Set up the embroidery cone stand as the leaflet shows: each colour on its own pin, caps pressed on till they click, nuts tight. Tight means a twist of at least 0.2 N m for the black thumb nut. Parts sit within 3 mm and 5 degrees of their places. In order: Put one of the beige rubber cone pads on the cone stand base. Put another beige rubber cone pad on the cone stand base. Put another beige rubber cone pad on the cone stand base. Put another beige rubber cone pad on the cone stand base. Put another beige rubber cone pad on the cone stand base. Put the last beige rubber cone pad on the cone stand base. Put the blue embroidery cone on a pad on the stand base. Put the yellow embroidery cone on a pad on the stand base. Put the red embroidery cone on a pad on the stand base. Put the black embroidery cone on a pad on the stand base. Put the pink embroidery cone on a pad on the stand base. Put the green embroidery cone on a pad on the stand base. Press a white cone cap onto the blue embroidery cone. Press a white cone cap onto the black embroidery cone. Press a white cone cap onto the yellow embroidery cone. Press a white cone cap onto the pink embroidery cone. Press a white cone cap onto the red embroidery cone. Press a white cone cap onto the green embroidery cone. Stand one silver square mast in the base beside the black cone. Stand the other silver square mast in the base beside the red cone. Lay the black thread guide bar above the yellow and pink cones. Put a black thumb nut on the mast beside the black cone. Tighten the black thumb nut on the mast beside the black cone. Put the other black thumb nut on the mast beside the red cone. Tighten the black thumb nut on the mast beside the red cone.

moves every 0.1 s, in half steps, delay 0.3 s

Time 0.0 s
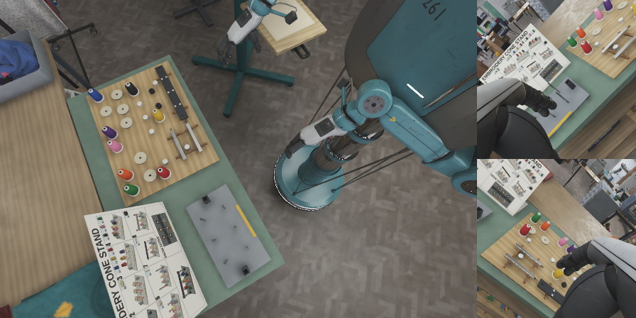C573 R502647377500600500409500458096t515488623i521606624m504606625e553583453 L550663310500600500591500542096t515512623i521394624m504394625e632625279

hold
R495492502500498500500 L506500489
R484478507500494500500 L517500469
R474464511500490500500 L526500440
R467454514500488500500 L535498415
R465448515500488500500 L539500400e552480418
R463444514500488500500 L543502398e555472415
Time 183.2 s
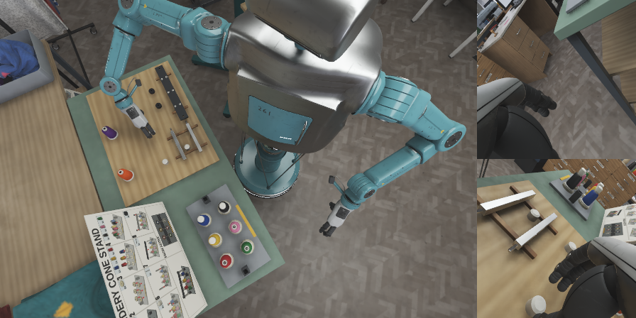C573 R400725353500600500554500416042t515518624i521576625m504576625e419635416 L587741262500600500540500592096t515512623i521394624m504394625e655670322

hold
hold
hold
hold
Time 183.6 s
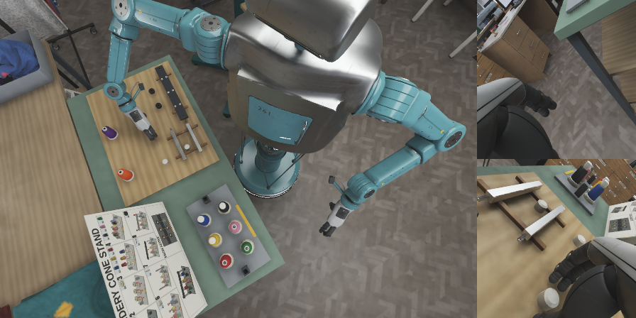C573 R400730353500600500553500415042t515518624i521576625m504576625e417634412 L587741261500600500540500592096t515512623i521394624m504394625e655670322

R503500497
hold
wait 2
Rt500506500i500496500m500495500
hold
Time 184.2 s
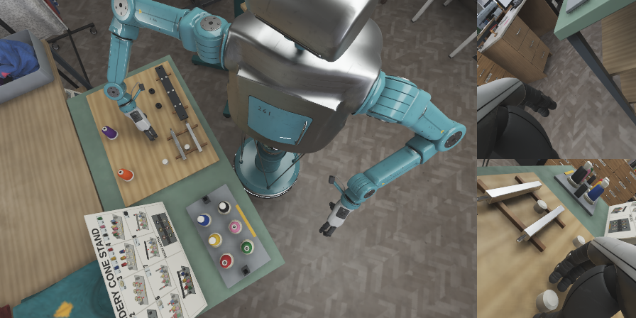C573 R400730353499600500554500416042t515518624i521576625m504576625e417634412 L587741261500600500540500592096t515512623i521394624m504394625e655670322

Rt500506500i500496500m500495500
Rt500505500i500496500m500495500
Rt500504500i500496500m500495500
Rt499504500i500496500m500495500
Rt499504500i500496500m500495500
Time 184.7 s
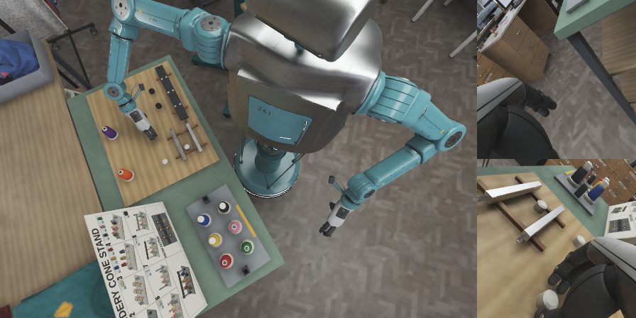C573 R400730353499600500553500416032t516524624i521572625m504570625e417634412 L587741261500600500540500592096t515512623i521394624m504394625e655670322

Rt500505500i500496500m500495500
Rt500504500i500496500m500495500
Ri500496500m500497500
R500490500t500500499i500496500m500500499
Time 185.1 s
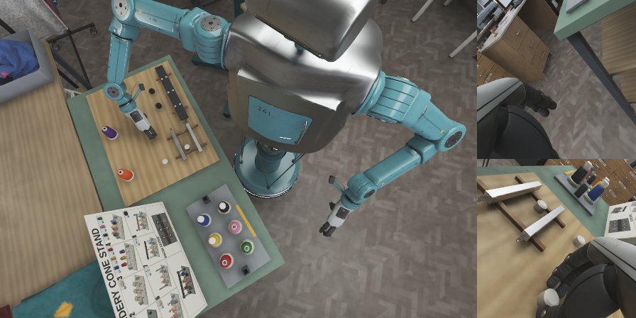C573 R400730353499600500553500416021t515529625i521567625m504564626e417634412 L587741261500600500540500592096t515512623i521394624m504394625e655670322

R501472502t500505499i500498500m500497499
R516460486t501514496i499494498m500495498
R541460458t502518495i499493497m500494498
R559468435t501516495i499492497
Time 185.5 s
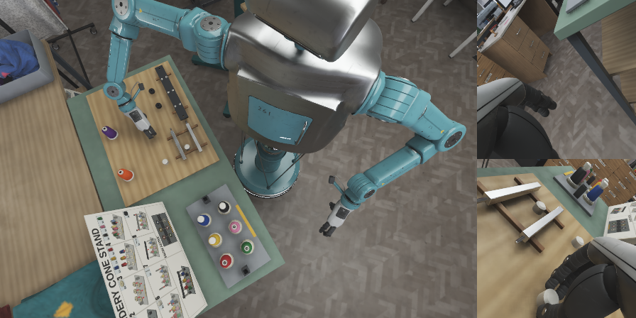C573 R400729352500600500554500416018t515529625i521563626m504562626e417634412 L587741261500600500540500592096t515512623i521394624m504394625e655670322

R567474423i500491497m501493497
R569476418
R571474417
R571474417
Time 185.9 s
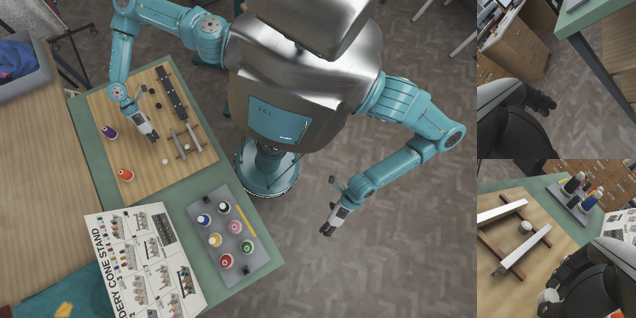C573 R409721343499600500553501415015t515532624i521564625m503562626e418632414 L587741261500600500540500592096t515512623i521394624m504394625e655670322

R572474416499500498500
R573476418
R576476419
R577478421
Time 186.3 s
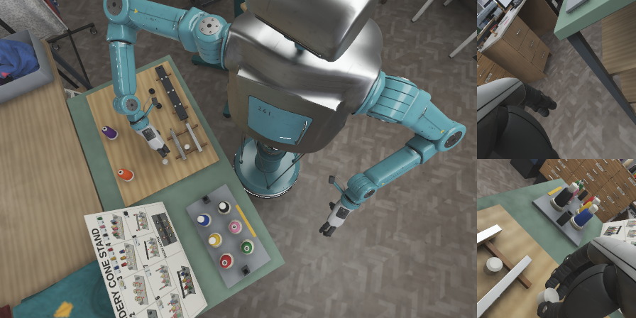C573 R424716325499600500554501416015t516532624i521563625m504562625e414631406 L587741261500600500540500592096t515512623i521394624m504394625e655670322

R577478421e480500410
R577480422e485494402
R578480424
R577482427
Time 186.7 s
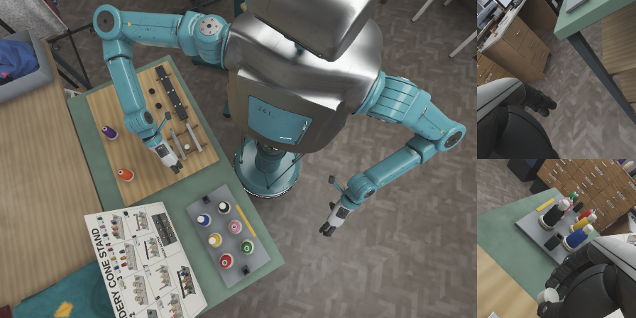C573 R440711308500600500554501416015t515532624i521563625m504562625e408632391 L587741261500600500540500592096t515512623i521394624m504394625e655670322

R577482427t501516495i499490497
R575482426t501517494i499489496
R575480426
R576480425m500492497e529498398
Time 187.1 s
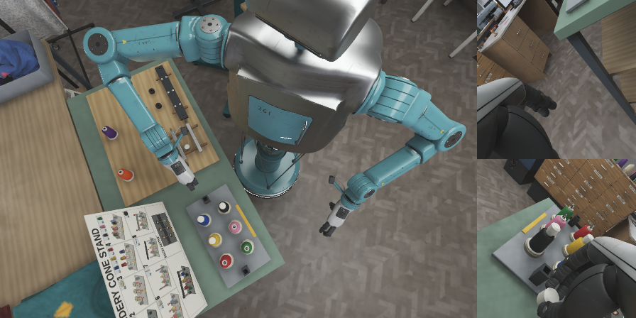C573 R456707292500600500554501416015t516532624i521563625m504562625e406632370 L587741261500600500540500592096t515512623i521394624m504394625e655670322

R578480420t501515495i499491497m500493497
R579482417t500514496i499492498m500494498
R580484419t500515496i500491498m501494498
R577486422t501518494i500489497m501493497
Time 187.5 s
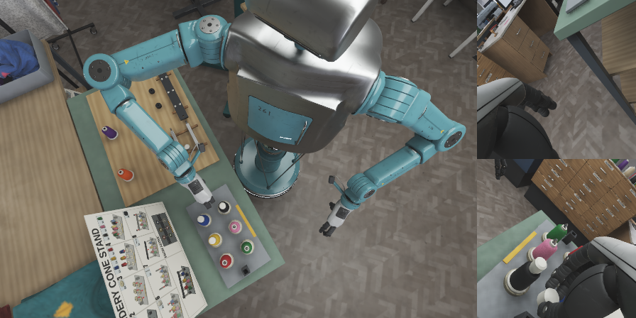C573 R472703276500600501554501416015t515532624i521563625m504561625e411632348 L587741262500600500540500592096t515512623i521394624m504394625e655670322

R576490425t501520493i500488496m501492497e565498419
R559506441i499488496
R533524466t501520493m500491497
R512530488
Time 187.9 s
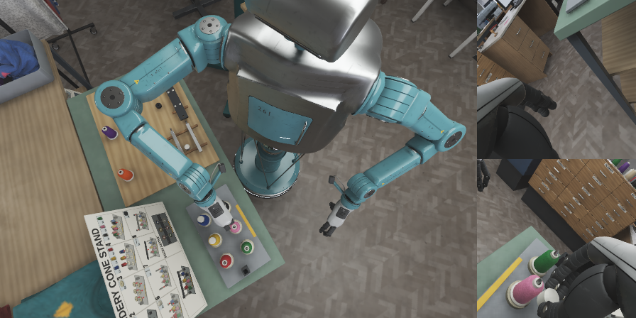C573 R489700258500600501554501416015t515532624i522563625m504562626e422633328 L587741261500600500540500592096t515512623i521394624m504394625e655670322

Rt501517495i499490497m501492497
Rt501514495i499492497m501493497
hold
hold
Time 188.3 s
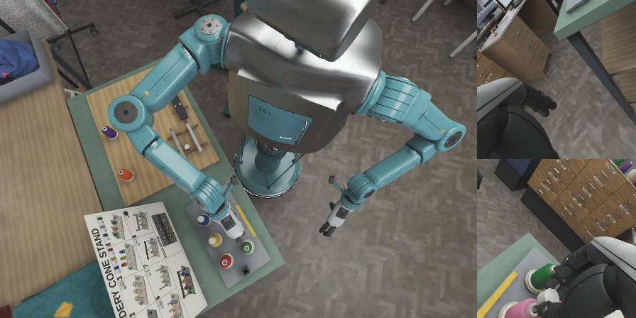C573 R496704252500600500554500416014t515533624i522563625m503561626e430635319 L587741261500600500540500592096t515512623i521394624m504394625e655670322

hold
hold
R498502501
hold
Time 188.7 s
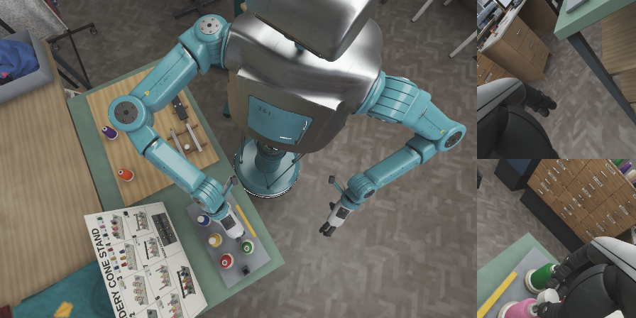C573 R496704252500600500554500416015t515532624i521563625m504561626e430635319 L587741261500600500540500592096t515512623i521394624m504394625e655670322

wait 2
R499508498
R497518499
R497522499
R500522500500498500500
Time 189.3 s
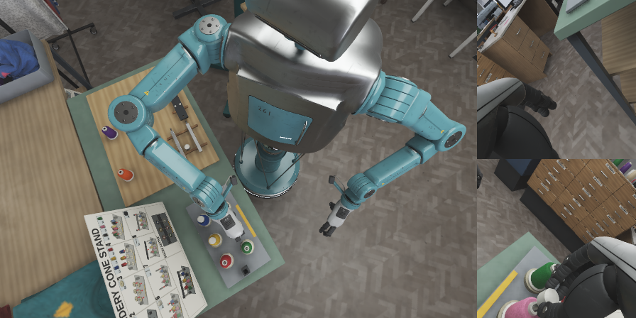C573 R495704252500600500554500416015t515532624i521563625m504561626e430636319 L587741261500600500540500592096t515512623i521394624m504394625e655670322

R500524500
R500526500
R500524500
R501522502t500516495
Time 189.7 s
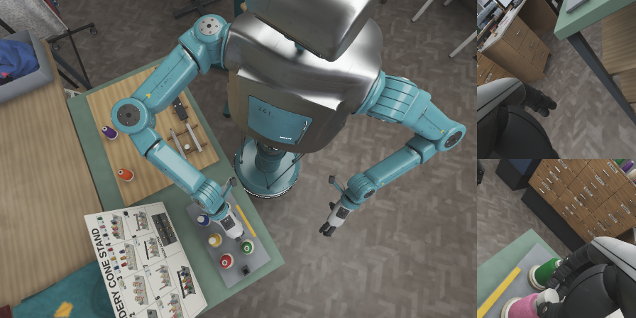C573 R495709252500600500554500416015t515532624i521563625m504561626e431638319 L587741261500600500540500592096t515512623i521394624m504394625e655670322

R501522502t501518495i499491498
R501518502t501520493i499490497m501493497
R501512502t502522493i499489497
R501506502
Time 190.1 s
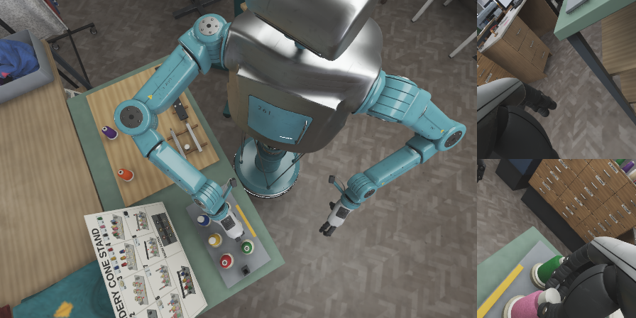C573 R495711252500600499554499416015t515531624i521562624m504560625e431640319 L587741262500600500540500592096t515512623i521394624m504394625e655670322

R501502502
R501500502
hold
hold
R502502499500498500500t501511497i500494498m500496499
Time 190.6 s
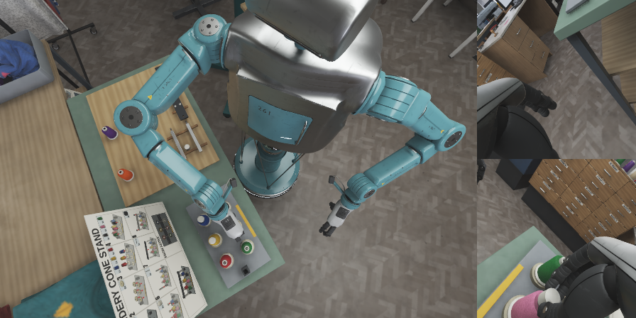C573 R495711252500600500554500416014t515532624i521562625m504561625e431640319 L587741262500600500540500592096t515512623i521394624m504394625e655670322

R502500499500496500500t500499500i500499500m500499500
R502500499500494500500i500501500m500501500
R502502499500494500500t500499500i500502500m500502500
R501500502500494500500t500499500i500503500m500503500
R501498502t500498500i500503500m500503500e499490498
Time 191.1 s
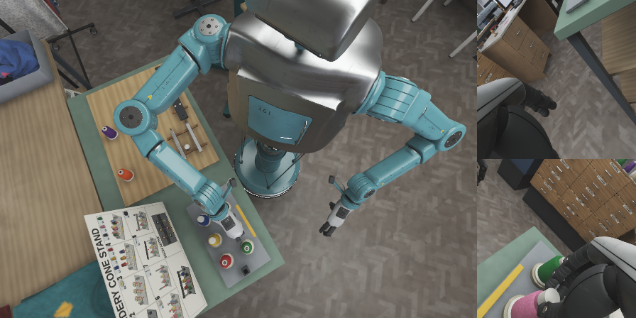C573 R495711252500600500555500417016t515531624i521563625m504561625e431640319 L587741262500600500540500592096t515512623i521394624m504394625e655670322

R500488500t500491499i500508500m500510499
R500476500500502500500t500491500i500508500m500510500
R500460500500504500500i500506500m500507500
R499450498500506500500
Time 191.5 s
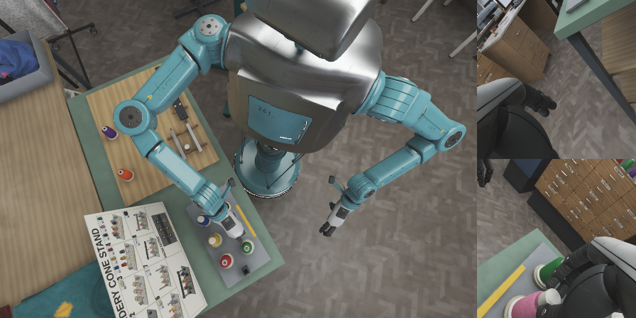C573 R495711252500600500558500419020t515529625i521565625m504564626e431639318 L587741261500600500540500592096t515512623i521394624m504394625e655670322

R499454498500506500500
R497468499500506500500
R500484500
hold
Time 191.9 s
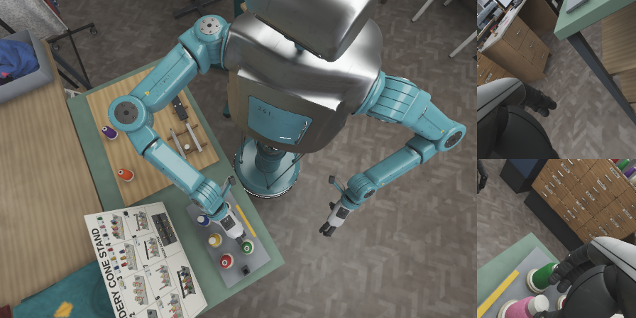C573 R495703252500600500556500417038t515521624i521573625m504573625e430635319 L587741261500600500540500592096t515512623i521394624m504394625e655670322

hold
hold
hold
hold
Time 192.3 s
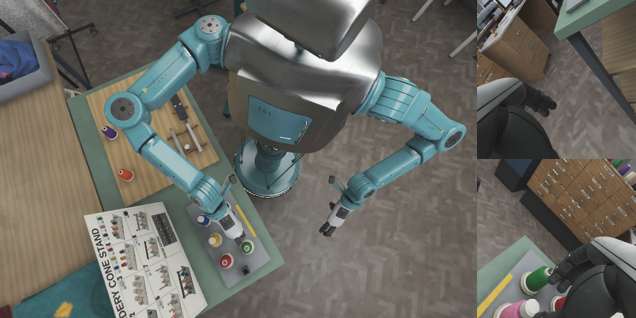C573 R495699252500600500554500416038t515520625i521573625m504573625e430633319 L587741261500600500540500592096t515512623i521394624m504394625e655670322

B499507502
B496519506
R504500498 B493532511
B490543515
B489552517
B487558519
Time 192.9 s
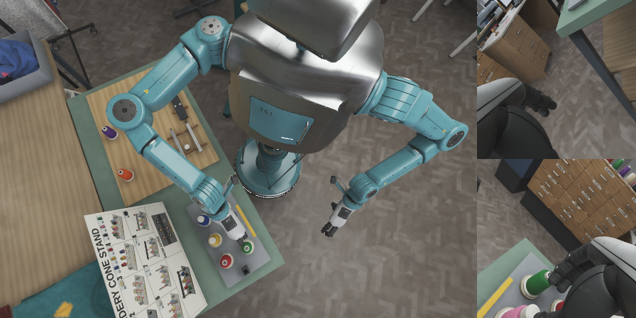C573 R499699251500600500555500416038t515520625i521573625m504573625e433633317 L590740261501600500539500592096t515512623i521394624m504394625e659670322

B487561520
B487560521
B487556519
B488550517
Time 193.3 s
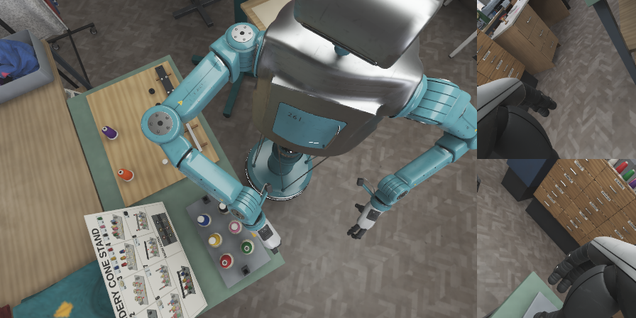C573 R526699244500600500559500419038t515520625i521573625m504573625e457633308 L618741260500600500535500594096t515512623i521394624m504394625e682670324

B491541514
B494530510
B497517506
hold
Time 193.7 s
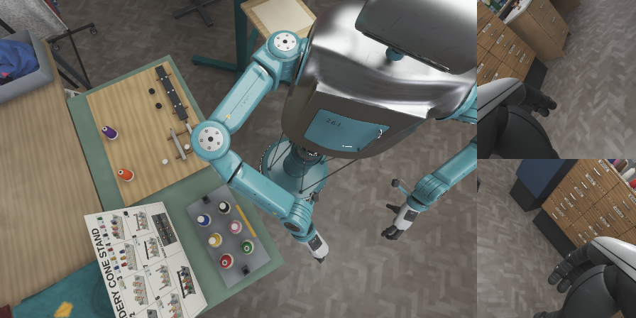C573 R559699239500600500564500423038t515520625i521573625m504573625e486633298 L649741260500600500529500596096t515512623i521394624m504394625e709670328

hold
hold
hold
hold
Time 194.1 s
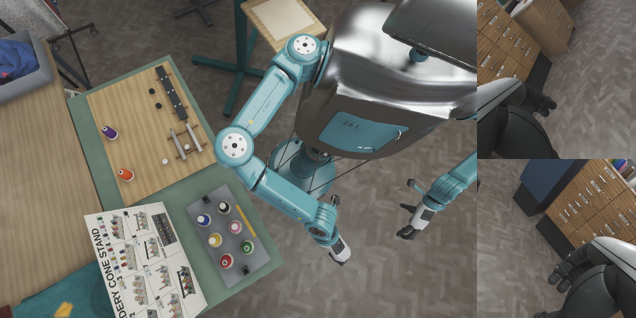C573 R571699238499600500565500424038t515520625i521573625m504573625e496633295 L660741260500600500527500596096t515512623i521394624m504394625e719670329

hold
hold
R497482503t500502500
R489466509500502500500t500507499i500497500m500498500
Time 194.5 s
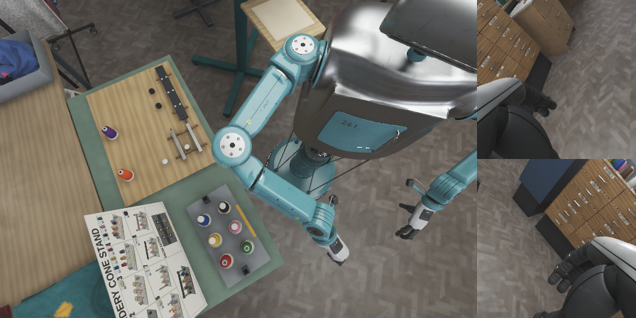C573 R570699238500600500565500424038t515520625i521573625m504573625e495633295 L659741260500600500527500596096t515512623i521394624m504394625e718670329

R459476531500506500500t500503500i500498500
R426502554500508500500t500505499i500497499
R409514566500508500500t501511498i499493499m500496499
R408516569502508499500t500499500i500499500m500499500e426498585
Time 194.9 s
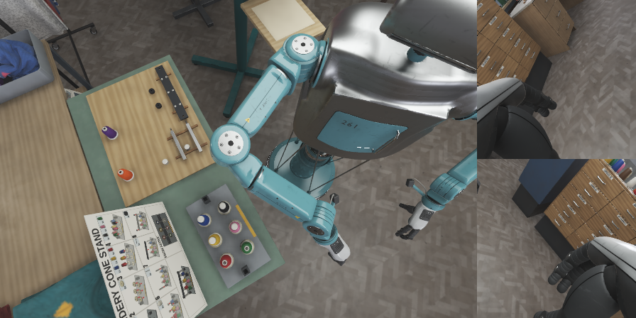C573 R569695238500600500565500424036t515522624i521573625m504573625e494631296 L659741260500600500527500596096t515512623i521394624m504394625e718670329

R410516568502508499500i500501501
R409516566501508502500
R408516564501508502500
R411516565502508499500
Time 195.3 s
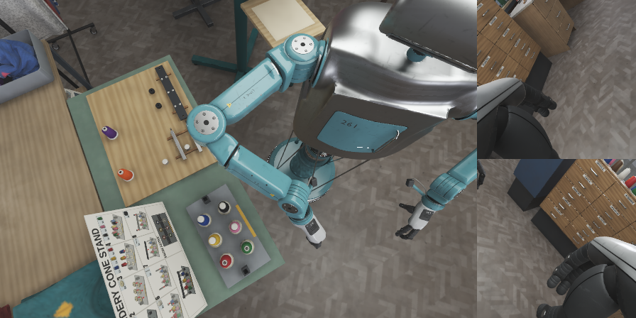C573 R552697251500600499560499420023t516530623i521567625m504570625e479631311 L659741260500600500527500596096t515512623i521394624m504394625e718670329

R413514564502508499500
R411514567501508502500
R410514568501506502500
R410514568502506499500
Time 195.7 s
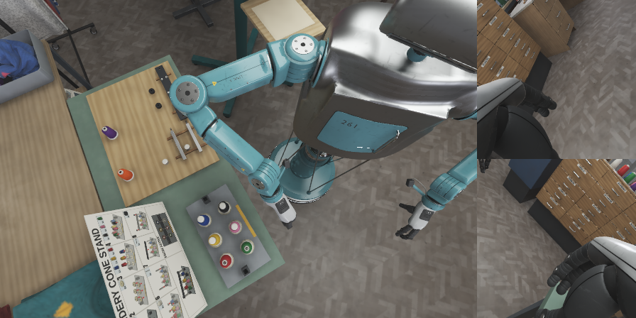C573 R535700263500600499556499417031t515524624i521570625m504570625e468632333 L659741260500600500527500596096t515512623i521394624m504394625e718670329

R409514566502508499500
R409516566501508502500
R409516566501508502500
R411516565502508499500
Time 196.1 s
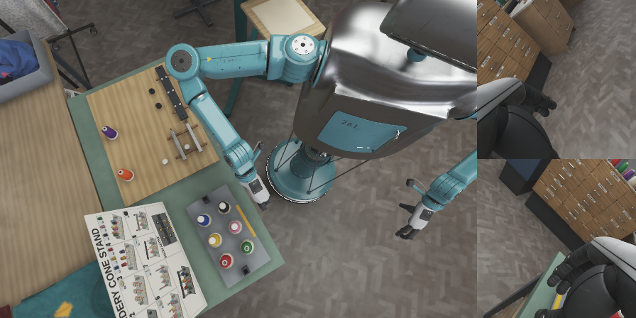C573 R514703280500600499551499414031t515524624i521570625m504570625e464631358 L659741260500600500527500596096t515512623i521394624m504394625e718670329

R411514565502508499500e525502583 Le501500502
R411514567501508502500
R414514568500508500500
R412516569500508500500
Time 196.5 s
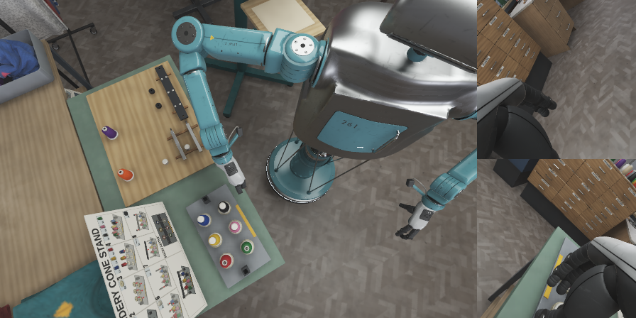C573 R494706294500600500545500411031t515524624i521570625m504570625e467630379 L659741260500600500527500596096t515512623i521394624m504394625e718670329

R409516566501508502500
R410516568501506502500e523514538
R410518568501506502500e520520531
R409518566500508500500
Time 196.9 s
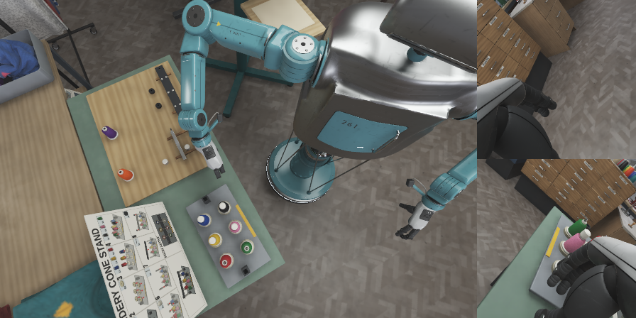C573 R476709308501600499539499408031t515524624i521570625m504570625e474631393 L659741260500600500527500596096t515512623i521394624m504394625e718670329

R411514565500508500500
R416512563503508501500
R434510549503506501500
R455508533
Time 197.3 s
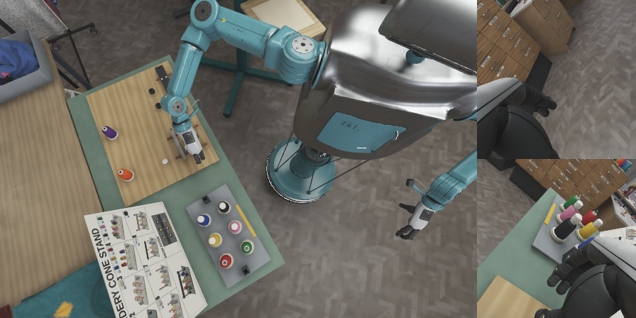C573 R457713323500600499534499406031t515524624i521570625m504570625e478634400 L659741260500600500527500596096t515512623i521394624m504394625e719670329

R477506517501502502500
R492502506
R498500501
hold
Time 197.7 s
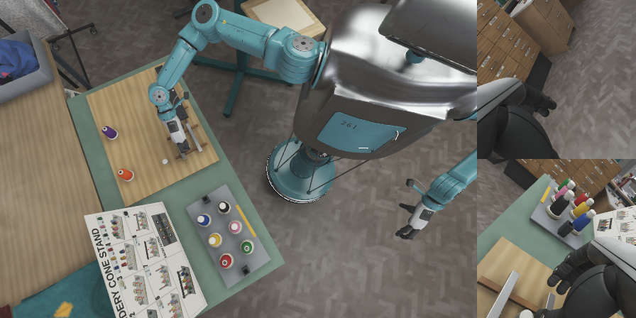C573 R443715333500600500531500405031t515524624i521570625m504570625e478636400 L659741260500600500527500596096t515512623i521394624m504394625e719670329

R500504500
R500516500
R500534500
R498552501
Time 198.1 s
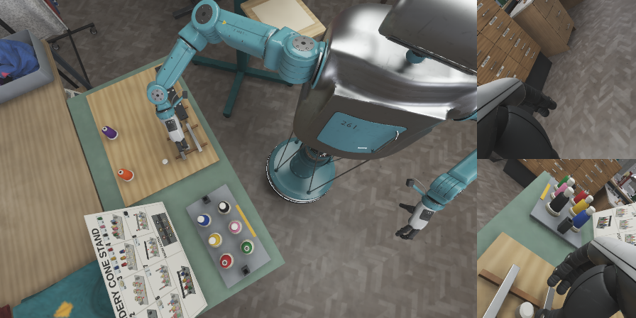C573 R442715334500600500530500405031t515524624i521570625m504570625e478637400 L659741260500600500527500596096t515512623i521394624m504394625e719670329

R498562501
R498556501
R500540500
R501520502
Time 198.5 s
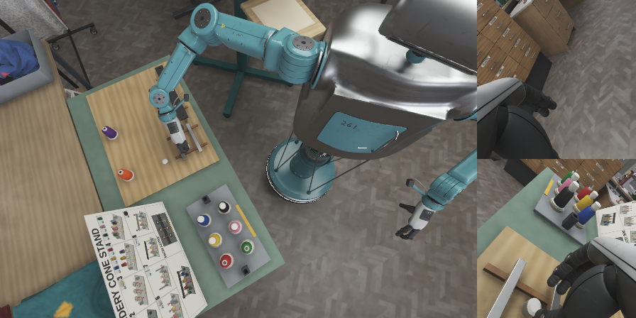C573 R441722334500600500530500405031t515524624i521570625m504570625e477638397 L659741260500600500527500596096t515512623i521394624m504394625e719670329

R500510504
R500510504i500502500
hold
R500508504i500503501
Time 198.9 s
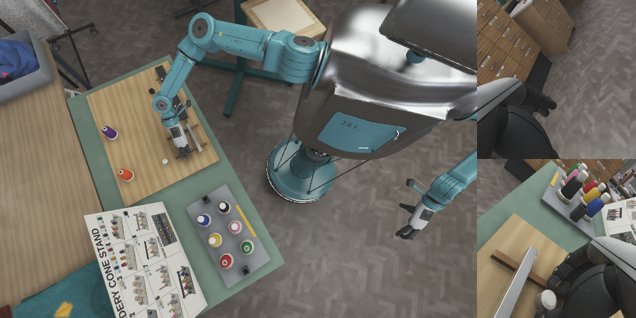C573 R441729334500600499530499405031t515524624i521569625m504570625e475641394 L659741260500600500527500596096t515512623i521394624m504394625e719670329

R500496504m501501501
R502484504i500503501
R502474499
R502472499i500499500m500499500
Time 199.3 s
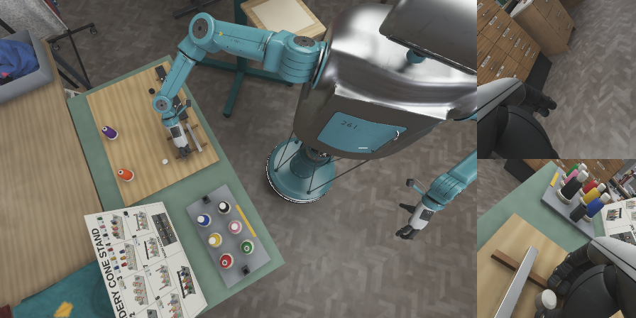C573 R441729334500600499530499405031t515524624i521569625m504570625e475642394 L659741260500600500527500596096t515512623i521394624m504394625e719670329

R500482500
hold
hold
hold
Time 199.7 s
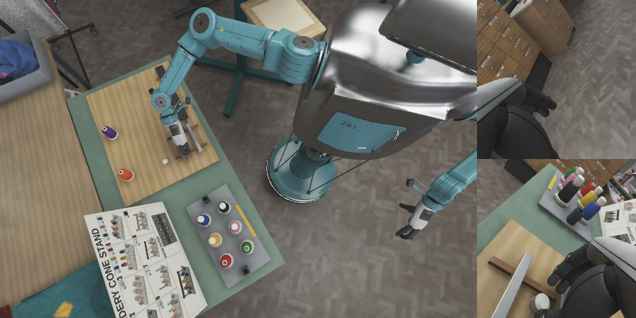C573 R442725335500600500530500405033t515524624i521572626m505571626e476639396 L659741260500600500527500596096t515512623i521394624m504394625e719670329

R502502499499488498500
R501508497499476498500
R501514497500468500500
R500514500500466500500
R497510503502472499500e469470444
